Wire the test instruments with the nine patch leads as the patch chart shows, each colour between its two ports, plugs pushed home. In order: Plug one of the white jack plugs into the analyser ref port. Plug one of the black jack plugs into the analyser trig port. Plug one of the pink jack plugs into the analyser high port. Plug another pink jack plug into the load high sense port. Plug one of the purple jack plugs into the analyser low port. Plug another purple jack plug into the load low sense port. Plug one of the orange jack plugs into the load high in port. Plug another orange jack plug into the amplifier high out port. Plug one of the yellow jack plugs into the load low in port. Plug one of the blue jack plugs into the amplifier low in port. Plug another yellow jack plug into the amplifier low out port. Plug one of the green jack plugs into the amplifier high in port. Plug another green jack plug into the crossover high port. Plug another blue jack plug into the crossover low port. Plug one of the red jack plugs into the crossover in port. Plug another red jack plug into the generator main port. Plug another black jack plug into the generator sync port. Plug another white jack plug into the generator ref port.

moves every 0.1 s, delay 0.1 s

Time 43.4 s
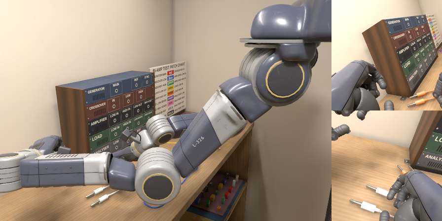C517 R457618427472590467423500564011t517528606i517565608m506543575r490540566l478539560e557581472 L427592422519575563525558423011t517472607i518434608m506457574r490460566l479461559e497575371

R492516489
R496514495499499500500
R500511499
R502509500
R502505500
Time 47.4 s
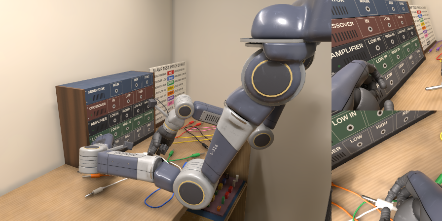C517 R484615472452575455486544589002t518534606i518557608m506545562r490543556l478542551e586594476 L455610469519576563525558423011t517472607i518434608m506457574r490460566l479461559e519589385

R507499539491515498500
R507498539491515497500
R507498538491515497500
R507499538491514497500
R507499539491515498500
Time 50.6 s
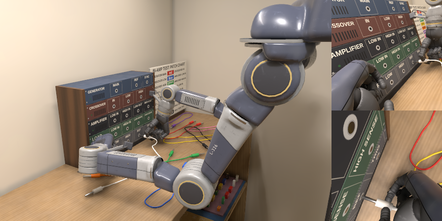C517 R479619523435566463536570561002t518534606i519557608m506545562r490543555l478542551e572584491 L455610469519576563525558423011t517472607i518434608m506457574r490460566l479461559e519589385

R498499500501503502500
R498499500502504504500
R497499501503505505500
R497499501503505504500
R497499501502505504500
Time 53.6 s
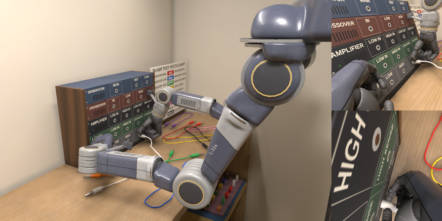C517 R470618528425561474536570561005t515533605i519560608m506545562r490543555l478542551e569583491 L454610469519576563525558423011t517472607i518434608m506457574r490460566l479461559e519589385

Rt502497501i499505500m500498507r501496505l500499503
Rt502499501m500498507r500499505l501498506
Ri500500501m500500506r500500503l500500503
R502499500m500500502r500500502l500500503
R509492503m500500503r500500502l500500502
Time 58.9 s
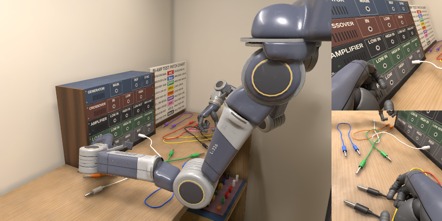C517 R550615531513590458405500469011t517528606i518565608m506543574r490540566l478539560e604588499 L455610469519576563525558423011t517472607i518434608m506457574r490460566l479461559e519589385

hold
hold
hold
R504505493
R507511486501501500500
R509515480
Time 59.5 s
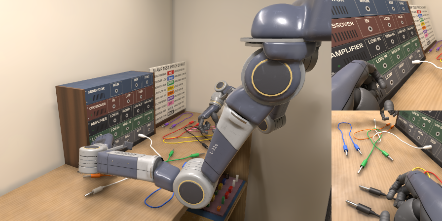C517 R551617529513590458405500469011t517528606i518565608m506543574r490540566l478539560e604589498 L455610469519576563525558423011t517472607i518434608m506457574r490460566l479461559e519589385

R510517479500502500500
R508517484
R505515490
R502513495
R501511498
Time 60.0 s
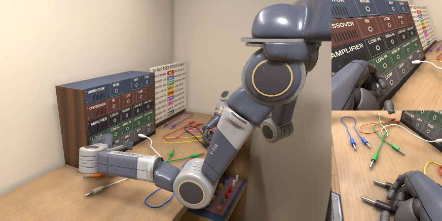C517 R555626521512590458404500472011t517528606i518565608m506543574r490540566l478539560e607594487 L455610469519576563525558423011t517472607i518434608m506457574r490460566l479461559e519589385

hold
R501501499
Rt500504501i500496500
Ri500495500
Ri500495500
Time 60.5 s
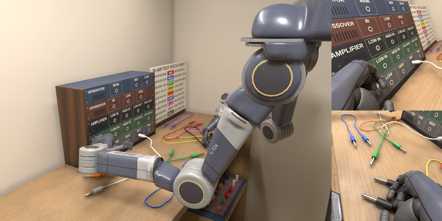C517 R555628521512590458404500471009t517530606i518564608m506543574r490540566l478539560e607594486 L455610469519576563525558423011t517472607i518434608m506457574r490460566l479461559e519589385

Rt500503500i501495500
Ri501495500
Rt500502500i501495500
Rt500501499i500497498
Rt500508496i501492495m500500497r500501498l501501498
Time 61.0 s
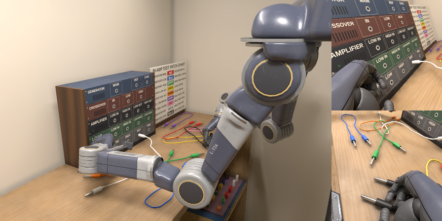C517 R555628521512590458404500472003t518532606i519558608m506543574r490540566l478539560e607594486 L455610469519576563525558423011t517472607i518434608m506457574r490460566l479461559e519589385

Rt501515492i502487491r500500497
Rt501516491i503486491m500500497r500500497l501500497
Rt501517492i502484491m500500497r500500497l500500497
R500500499501500500500m500500497r500500497
Rt502516492m500500497r500500497l500500498
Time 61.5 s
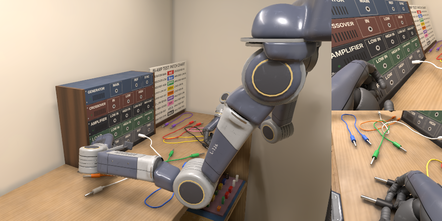C517 R555628521512590458404500471001t518534605i519557607m506543570r490540562l479540556e607594486 L455610469519576563525558423011t517472607i518434608m506457574r490460566l479461559e519589385

Rm500500497r500500497l501501498
hold
Rt502517491m500500497r500501497l500501498
R501499500
R500489500m500500497l500500498
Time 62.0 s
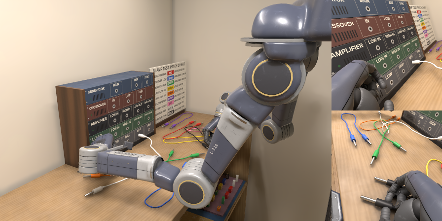C517 R555628521512590459404500471001t518534606i520557608m506544566r490541558l479541553e607594486 L455610469519576563525558423011t517472607i518434608m506457574r490460566l479461559e519589385

R499478502499501500500t502515492i502486491m500501498r499501499l500501498
R495474504498505498500t501510495i501490494m500501498r499501499
R491476505497510497500t501507496i500493496
R489485504495513496500i501493496m500501499r500502499
R488495503494515495500
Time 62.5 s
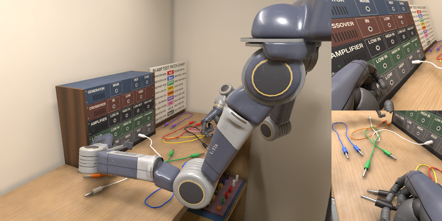C517 R553618523511589455402502479002t518534606i518557608m506545563r490542556l478542551e606593489 L455610469519576563525558423011t517472607i518434608m506457574r490460566l479461559e519589385

R487499503495516495500
R487499503495517496500
R487499503495517496500
R488499503495516495500
R488499503495516495500
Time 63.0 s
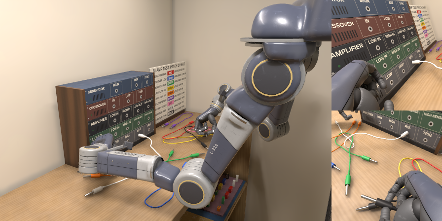C517 R544616524502582443401512512002t518534606i518557608m506545562r490543556l478542551e604593488 L455610469519576563525558423011t517472607i518434608m506457574r490460566l479461559e519589385

R487499502495516495500
R487499502495516495500
R488499502495516496500
R488499502495516496500
R488499502495516495500
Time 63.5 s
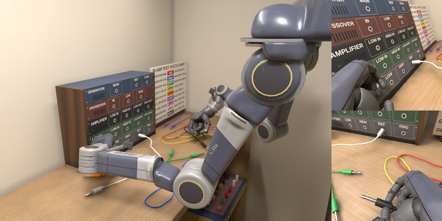C517 R536616526491576435411523540002t518534606i518557608m506545562r490543556l478542551e602594487 L455610469519576563525558423011t517472607i518434608m506457574r490460566l479461559e519589385

R488499502496516495500e500501499
R488499502495516495500
R488499503495516495500
R488499502495516495500
R488499502495517496500
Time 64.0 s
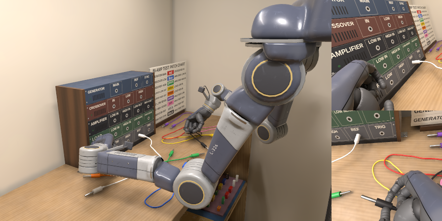C517 R529615528477571433430536562002t518534606i518557608m506545562r490543556l478542551e601594486 L455610469519576563525558423011t517472607i518434608m506457574r490460566l479461559e519589385

R488499502495517496500
R488499501495516495500
R488499501495516495500
R487498502495516495500
R488498502495516495500
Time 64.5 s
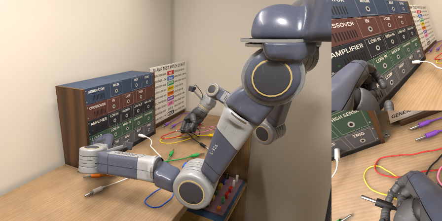C517 R521615529462566435457549576002t518534606i518557608m506545562r490543556l478542551e599594485 L455610469519576563525558423011t517472607i518434608m506457574r490460566l479461559e519589385

R488499501495516495500
R488499501495516495500
R488498501495516495500
R488498501495516496500
R487499501495516496500
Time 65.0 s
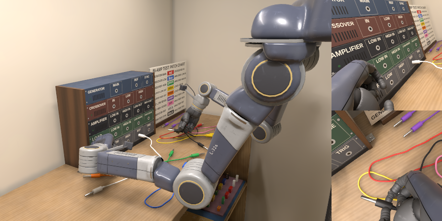C517 R514615531451565442483559579002t518534606i518557608m506545562r490543556l478542551e596594486 L455610469519576563525558423011t517472607i518434608m506457574r490460566l479461559e519589385

R487499502495516495500
R488498501494516495500
R488498501494517495500
R488498501495517495500
R487499501495516495500
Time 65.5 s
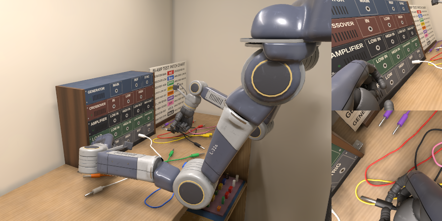C517 R506614532440564452513567573002t518534606i518557608m506545562r490543556l478542551e590592489 L455610469519576563525558423011t517472607i518434608m506457574r490460566l479461559e519589385

R486500502495514496500e487492511
R485501503496512496500
R484505506498508497500t501506497i502492495
R483508509499504499500
R484508509
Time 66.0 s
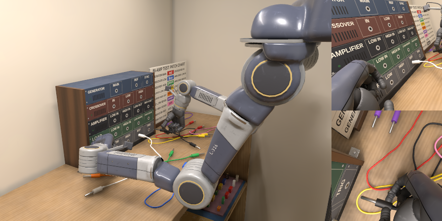C517 R496616535435566463536571561002t518534606i519557608m506545562r490543556l478542551e583588494 L455610469519576563525558423011t517472607i518434608m506457574r490460566l479461559e519589385

R486507508t501508496i501490494
R492504505t501510495i501489493
Rt501509496i502490494
R501499499t501507497i502491495
Ri502492496
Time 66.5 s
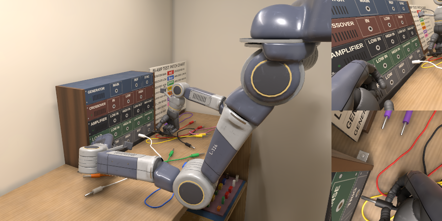C517 R491619538434565463536571561002t518534606i518557607m506545562r490543556l478542551e579584497 L455610469519576563525558423011t517472607i518434608m506457574r490460566l479461559e519589385

hold
hold
hold
hold
hold
hold
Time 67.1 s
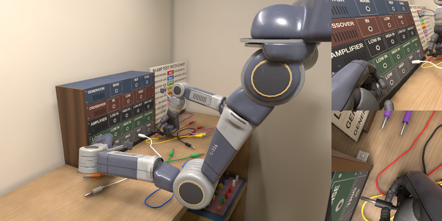C517 R491619538434565463536571561002t518534606i519557608m506545562r490543556l478542551e579585496 L455610469519576563525558423011t517472607i518434608m506457574r490460566l479461559e519589385

R501498501
R500498503
R500497504
R499498504
R498499503
R497499501
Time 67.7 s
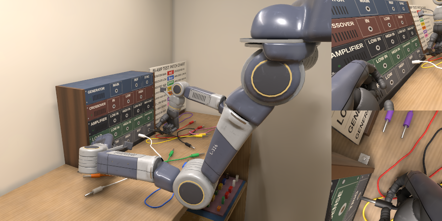C517 R491618540434565463536571561002t518534606i519557608m506545562r490543556l478542551e578584498 L455610469519576563525558423011t517472607i518434608m506457574r490460566l479461559e519589385

R497499501
R498499500
R498499498500501501500
R498500497501502502500
R499500497502503502500
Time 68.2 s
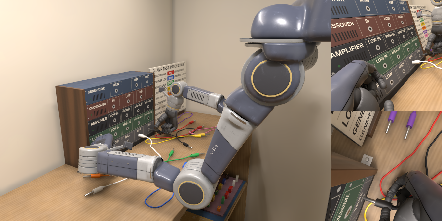C517 R489618541434565463536571561002t518534606i519557608m506545562r490543556l478542551e577583498 L455610469519576563525558423011t517472607i518434608m506457574r490460566l479461559e519589385

R498499498502503503500
R496499499503504504500
R496499500503505504500
R497499501503505504500
R497498501502503503500t500510496i501489495
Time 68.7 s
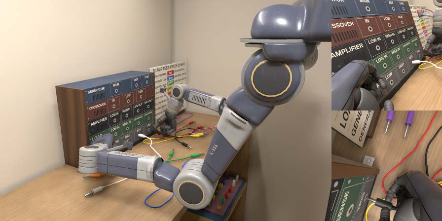C517 R487619541428562471536571561002t518534606i519557608m506545562r490543556l478542551e578585495 L455610469519576563525558423011t517472607i518434608m506457574r490460566l479461559e519589385

R498498501501501502500t501511494i502488493
Rt501513493i502486492
Rt502515492i502484490
Rt501517491i500482488
Rt502517491
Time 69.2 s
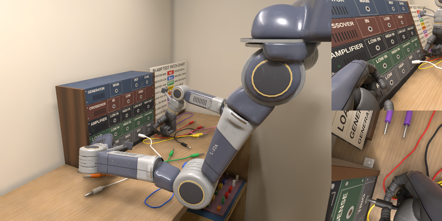C517 R487619541425561474536571561002t518535606i521558609m506545562r490543556l478542551e579586494 L455610469519576563525558423011t517472607i518434608m506457574r490460566l479461559e519589385

Ri503482488
hold
R499498500
R496498502
R492498504
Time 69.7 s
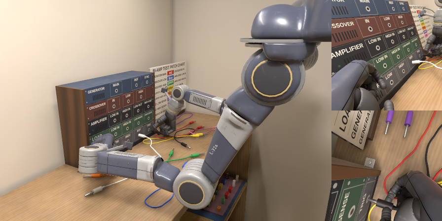C517 R487619541425561474536571561001t517535606i518557608m506545562r490543556l478542551e579586494 L455610469519576563525558423011t517472607i518434608m506457574r490460566l479461559e519589385

R490498505
R490498505
R488498507
R486498508
R486498508
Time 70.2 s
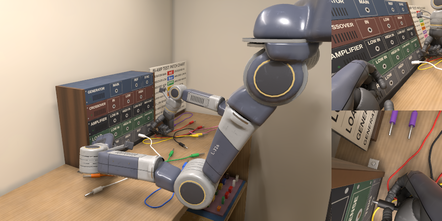C517 R484619543425561474537571561001t515535605i518557608m506545562r490543556l478542551e576583496 L455610469519576563525558423011t517472607i518434608m506457574r490460566l479461559e519589385

R486498508
hold
hold
hold
hold
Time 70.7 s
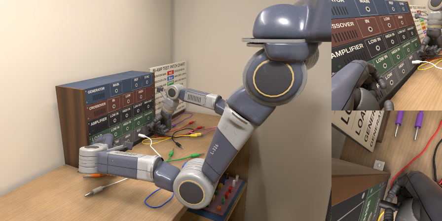C517 R481619545425561474537571561001t513535605i518557608m506545562r490543556l478542551e574582497 L455610469519576563525558423011t517472607i518434608m506457574r490460566l479461559e518589386

hold
hold
R497498501
R499498500i504482489
Rt506511495i503488492m500499503r500499502l500499501
R498498500t505501501i501499497m500499506r500498506l501499503
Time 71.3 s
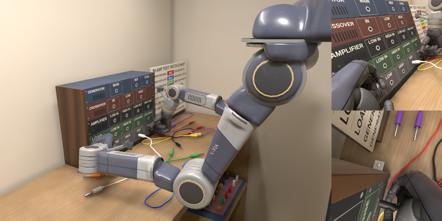C517 R482619544425561474536571561001t513535605i518557608m506545562r490543556l478542551e574582497 L455610469519576563525558423011t517472607i518434608m506457574r490460566l479461559e518589386

Rt504494502i499507499m500499510r500497507l501498507
R498499500t504493503i499508500m500499509r500498507l500498505
Rt502492502i499507501l500499504
Rt500497500l500500504
Ri500501500m500500503r500500502l501500504
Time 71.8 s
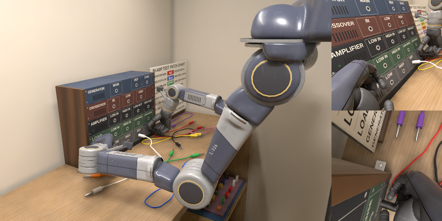C517 R481618545425561474536570561011t518529608i517565608m506543571r490540564l478539557e574582497 L455610469519576563525558423011t517472607i518434608m506457574r490460566l479461559e519589385

Ri500499500m500501504l501500505
hold
R502500499
R509494502m499501504
R517487503l500500499
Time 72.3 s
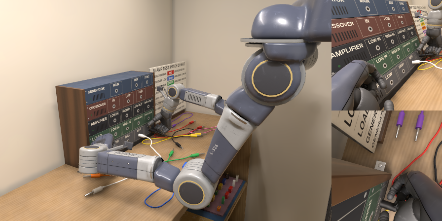C517 R481618545425561474536570561012t517528607i517566608m507543574r490540566l479539563e574582497 L455610469519576563525558423011t517472607i518434608m506457574r490460566l479461559e519589385

R527479497497498502500m500500499e517507500
R535475488494496504500l500500498
R539474481493495504500l500500498
R539475478493494504500
R537476478492494504500
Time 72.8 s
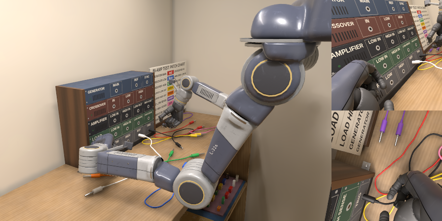C517 R497607541424555467530576558012t517528607i517566608m506544575r490540566l479539561e584587495 L455610469519576563525558423011t517472607i518434608m506457574r490460566l479461559e519589385

R537476479492494504500
R538476479492494504500
R538476477492494505500
R535475475492494505500
R531475472492493504500
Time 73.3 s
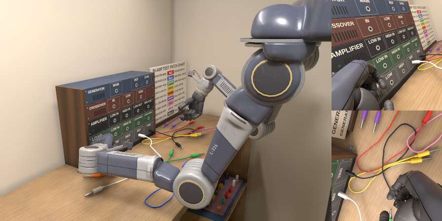C517 R517593529423543452518585549012t517528607i517566608m506544575r490540566l479539560e592592489 L455610469519576563525558423011t517472607i518434608m506457574r490460566l479461559e519589385

R520478465492493504500e511503497
R507480458492494505500e517503499
R501481454491494505500e515502498
R498482453491494504500e509502496
R497482453492494504500e505502493
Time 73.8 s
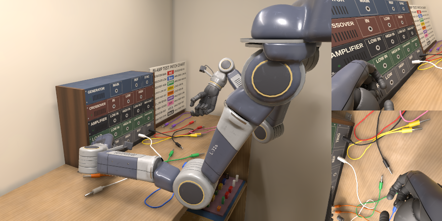C517 R526582511426530440507592538012t517528607i517566608m506544575r490540566l479539560e599594486 L455610469519576563525558423011t517472607i518434608m506457574r490460566l479461559e519589385

R497482454492494505500e501503491
R497482454492494505500e499503489
R497482453492494505500e499503490
R497483453493494504500e499502490
R498483454493494504500e499502490 L502499500
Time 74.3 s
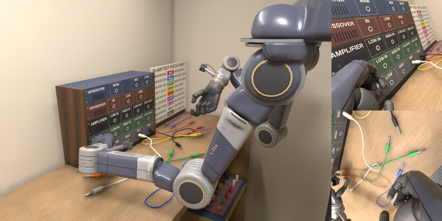C517 R524570482431513428495597523012t517528607i517566608m506544575r490540566l479539560e600596480 L455610469519576563525558423011t517472607i518434608m506457574r490460566l479461559e519589385

R498482454492494505500e500502490 L509498507498498498500
R497483454492494505500 L518496515495496496500
R497483454492494505500 L527493523492494494500
R498483454493495504500 L534493528490492493500
R498483455493495504500 L537492531490491492500
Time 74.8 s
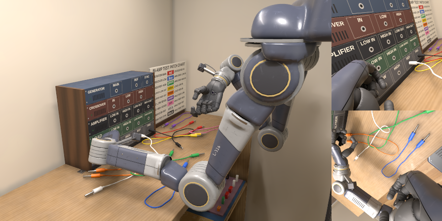C517 R522560456439497421485599508012t517528607i517566608m506544575r490540566l479539560e599597475 L462609475520579558533550420011t517472607i518434608m506457574r490460566l479461559e523591386

R497482455492495505500 L537491532490491492500
R497483454492495505500 L536492532489491492500
R497483454493495505500 L536492532489490492500
R497483454493495504500 L537492532489490491500
R497483454493494504500 L537493532489491491500
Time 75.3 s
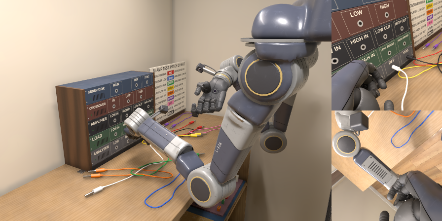C517 R521550430448480417477597492012t517528607i517566608m506544575r490540566l479539560e597597473 L482605493524586545553527420011t517472607i518434608m506457574r490460566l479461559e528592390

R496483454493495505500 L535493531490491492500
R496483454493495505500 L533493529490491493500
R496484455493495504500 L526494523492493494500
R496485458493496504500e477494503 L518495515495495496500
R497488466495497504500 L510497507
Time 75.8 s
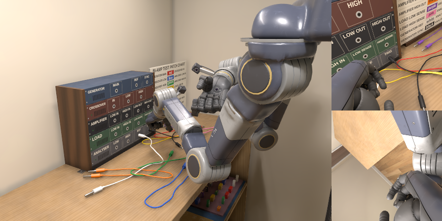C517 R519540404459465416471593476012t517528607i517566608m506544575r490540566l479539560e587595475 L500602509531590532568503426011t517472607i518434608m506457574r490460566l479461559e528586404

R498492477497498503500 L504499501499500499500
R499496489 L501500499
R500499497500499500500
hold
hold
